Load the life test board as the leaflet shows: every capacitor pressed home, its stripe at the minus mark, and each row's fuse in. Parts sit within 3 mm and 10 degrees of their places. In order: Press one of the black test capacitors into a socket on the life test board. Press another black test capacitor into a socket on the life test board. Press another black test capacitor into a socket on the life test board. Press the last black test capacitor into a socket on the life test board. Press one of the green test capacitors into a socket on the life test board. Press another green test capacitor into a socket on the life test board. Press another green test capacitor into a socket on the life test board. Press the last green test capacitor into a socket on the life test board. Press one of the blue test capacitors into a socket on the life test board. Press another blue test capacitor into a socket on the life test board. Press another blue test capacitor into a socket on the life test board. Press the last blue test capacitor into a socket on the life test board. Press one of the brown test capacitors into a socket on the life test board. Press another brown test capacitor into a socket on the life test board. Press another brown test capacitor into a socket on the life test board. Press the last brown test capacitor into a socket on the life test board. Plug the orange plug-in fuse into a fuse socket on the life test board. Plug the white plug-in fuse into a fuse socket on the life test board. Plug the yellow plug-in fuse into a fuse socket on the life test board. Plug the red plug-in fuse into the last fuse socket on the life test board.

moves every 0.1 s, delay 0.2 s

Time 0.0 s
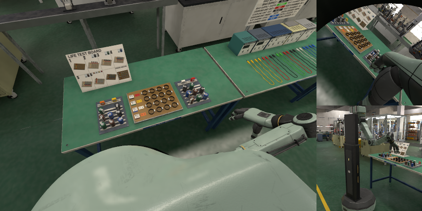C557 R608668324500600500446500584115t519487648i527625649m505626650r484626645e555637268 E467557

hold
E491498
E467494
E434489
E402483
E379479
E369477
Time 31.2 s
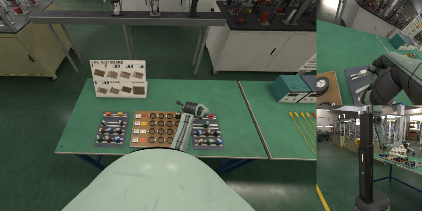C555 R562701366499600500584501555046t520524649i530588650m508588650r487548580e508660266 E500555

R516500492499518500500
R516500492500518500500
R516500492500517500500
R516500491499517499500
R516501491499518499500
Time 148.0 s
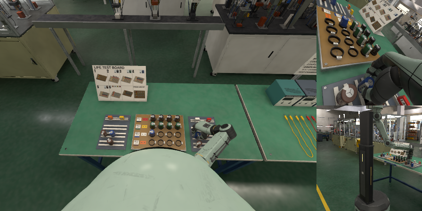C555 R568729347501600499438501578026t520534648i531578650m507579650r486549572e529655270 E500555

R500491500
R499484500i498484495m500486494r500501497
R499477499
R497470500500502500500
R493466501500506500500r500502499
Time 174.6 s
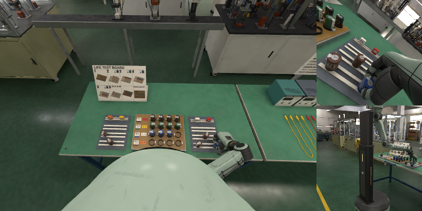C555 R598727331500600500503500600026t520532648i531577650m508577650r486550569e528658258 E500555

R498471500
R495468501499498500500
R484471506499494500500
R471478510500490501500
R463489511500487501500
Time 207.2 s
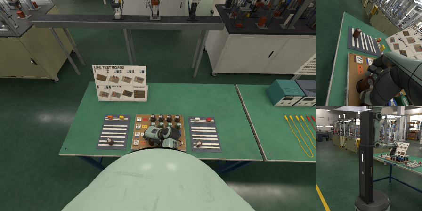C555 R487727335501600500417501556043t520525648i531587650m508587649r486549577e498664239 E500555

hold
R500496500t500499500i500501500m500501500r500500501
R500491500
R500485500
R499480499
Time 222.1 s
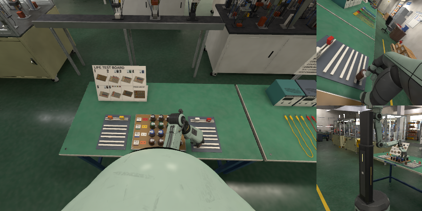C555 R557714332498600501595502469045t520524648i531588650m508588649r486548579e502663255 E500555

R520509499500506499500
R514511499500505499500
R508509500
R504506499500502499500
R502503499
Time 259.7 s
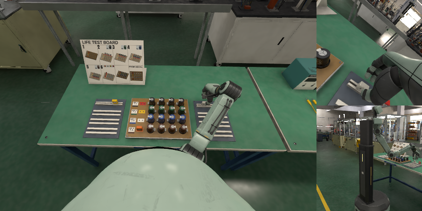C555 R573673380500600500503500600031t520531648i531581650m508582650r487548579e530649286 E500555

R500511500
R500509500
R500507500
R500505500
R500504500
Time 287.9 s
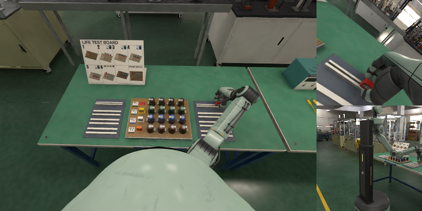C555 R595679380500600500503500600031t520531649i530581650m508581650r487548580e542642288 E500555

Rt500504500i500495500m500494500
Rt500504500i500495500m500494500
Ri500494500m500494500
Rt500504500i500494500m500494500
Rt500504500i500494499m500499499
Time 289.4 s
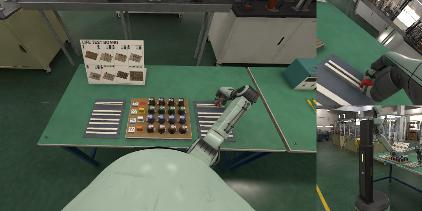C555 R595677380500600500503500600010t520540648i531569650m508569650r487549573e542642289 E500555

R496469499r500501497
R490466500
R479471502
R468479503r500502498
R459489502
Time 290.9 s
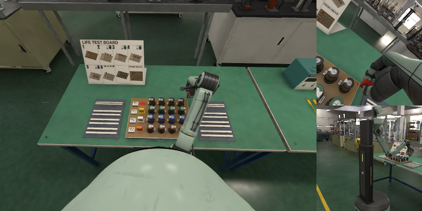C555 R540658381500600500503500600010t520540648i531569650m508569650r487552567e517652286 E500555

R455501501
R455501501
R455500501
R454500501499499500500
R454499501
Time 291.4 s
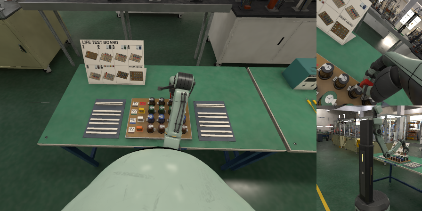C555 R515659382500600500503500600010t520540648i531569650m508569650r487552567e507655284 E500555

R455498501
R456499501
R456499501
R456500501
R459504501
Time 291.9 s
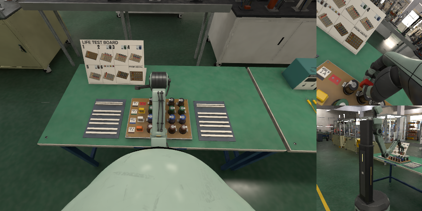C555 R487658382500600499502501600010t520540648i531569650m508569650r487552567e497655285 E500555

R464510501501499501500
R475516501
R486521500
R495521499
R499518499
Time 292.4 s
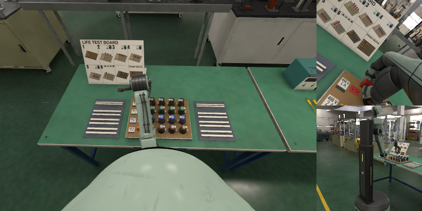C555 R473666382500600500501500600010t520540648i531569650m508569650r487552567e491656282 E500555

R500513499
R500508500500500500500
R500504500
hold
hold
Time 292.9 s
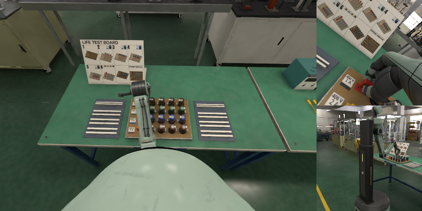C555 R472671382500600500501500600010t520540648i531569650m508569650r487552567e492657278 E500555

hold
R500500500
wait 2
R500501501499500499500
R500503501
R500503501499500499500
R500503501t504529488i496485494
hold
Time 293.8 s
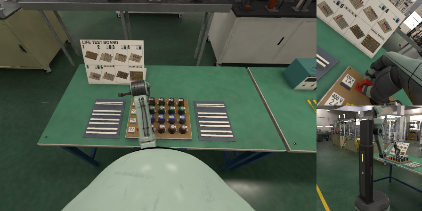C555 R473672383501600499501501600010t520540648i531569650m508569650r487552567e492657279 E500555

R500500500500499500500
hold
R500500500
hold
hold
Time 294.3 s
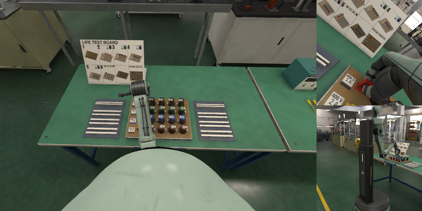C555 R472673383501600498500502600010t520540648i529569650m508568650r487552567e492657279 E500555

hold
R500501499501498500500
R500502499502497500500
R500504500
R500505501
R500505500
R500505500
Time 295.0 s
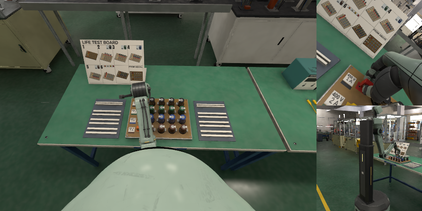C555 R472674383501600500498500600010t520540648i529569650m508568650r487552567e492657278 E500555

R500505500
R500506500
R500507500
R500507500
R500508499t503528489
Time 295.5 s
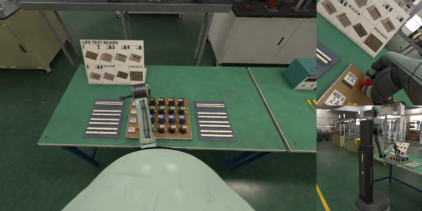C555 R472677383501600500498500600010t520540648i529569650m508568650r487552567e492658277 E500555

R500510499
R500511499
R500512500
R500511500
R500501500
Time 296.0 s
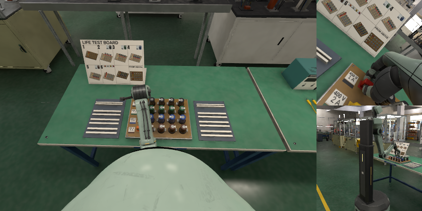C555 R472678383501600501498499600010t520540648i529569650m507568650r487552567e492658276 E500555

hold
hold
R500501500
hold
hold
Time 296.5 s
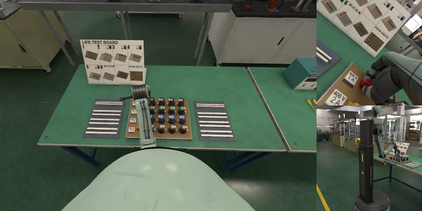C555 R472678383501600500498500600010t520540648i529569650m507568650r487552567e492658276 E500555

Rt502519494i499491497m500491496
Rt500505499i500498499m500498499
Rt500499500i500501500m500501500
hold
Ri500501500m500501500
Rt500500499
Rt500497500i500504500m500504500
Rt500493500i500509500m500511499r500498504
Rt500491500i500509500m500512499r500497507
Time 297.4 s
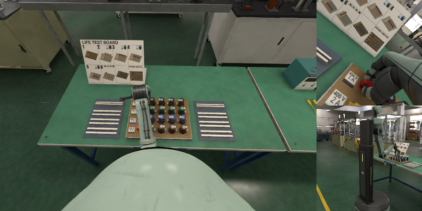C555 R472678383501600500498500600016t520536648i530572650m508571650r487552567e492658276 E500555

Rt500495500i501506500m500507500r500497509
Rt500500501r500499507
Rr500500505
Rr500500503
Rt500501500
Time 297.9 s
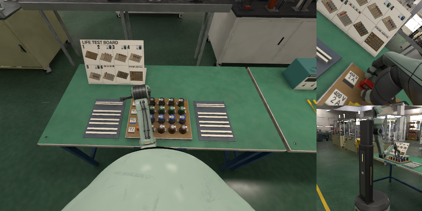C555 R472678383501600500498500600032t520530649i530581650m508581650r487549577e492658276 E500555

hold
hold
R500496500
R500490500
R500483500
R499477499
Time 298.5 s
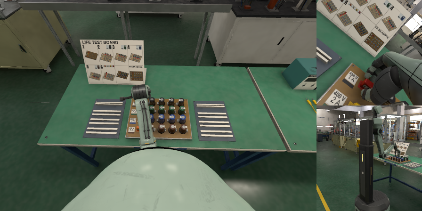C555 R472677383501600500498500600031t520531649i531581650m508581650r487549579e492658277 E500555

R494471497500499501500
R487468494500498501500
R476473489499497500500
R467478485499495500500t500499500i500502500m500501500
R462483483499494500500t500495500i500505500m500505500
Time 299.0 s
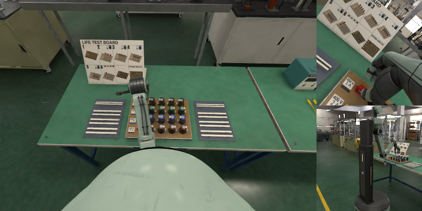C555 R468662381500600501496499600031t520531649i531581650m508581650r487549579e489655282 E500555

R460486483500494500500t500492500i500508500m500508500
R459489482500493500500t500489500i500510500m500510500
R458491481499493500500t500489500i500511500m500511500
R459492481499493501500t500489500i500511500m500511500
R460492482499493501500t500489500i500511500m500511500
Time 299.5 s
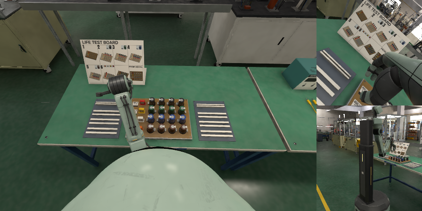C555 R446654371501600500484500599050t520522649i531591650m508591650r487549579e480654282 E500555

R460493482500493500500t500489500i500511500m500511500
R460495482500493500500t500489500i500511500m500511500
R461497482499493501500t500489500i500511500m500511500
R464498483499494501500t500488500i500510500m500511500
R469499485500494501500t500489500i500507501m500511500
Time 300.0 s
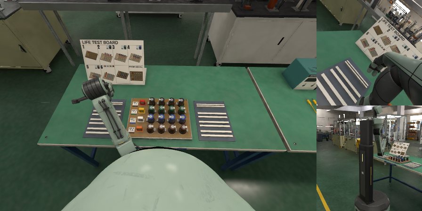C555 R424651360501600500471500596085t519505649i531609650m508609650r487549579e472652281 E500555

R473499487500495501500t500489499i500509500m500511500
R478499489500496501500t500493498i500507499
R482499492500497500500t500496499i500506499m500504500
R488500494499498500500
R493500496
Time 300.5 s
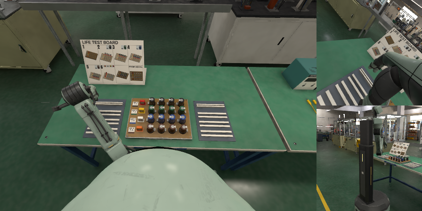C555 R408650353500600500462500593115t519488647i531622650m508624650r487549579e466651279 E500555

R497500498500499501500
hold
hold
hold
hold
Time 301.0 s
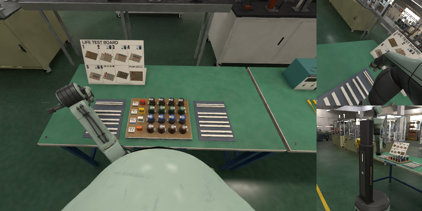C555 R405650351500600500460500592115t519487647i531625649m508625650r487549579e465651279 E500555

hold
hold
hold
hold
hold
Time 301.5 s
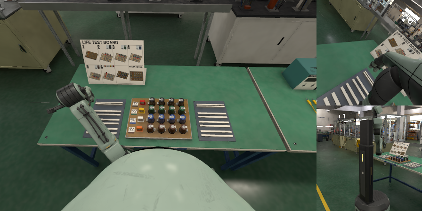C555 R405650351500600500460500592115t519487647i531625649m508625650r487549579e465651279 E500555

hold
hold
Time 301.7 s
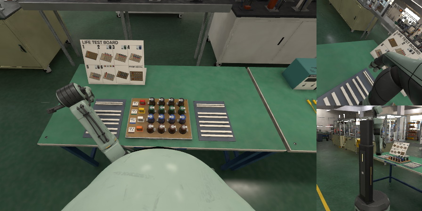C555 R405650351500600500460500592115t519487647i531625649m508625650r487549579e465651279 E500555

hold
hold
hold
hold
hold
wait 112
done
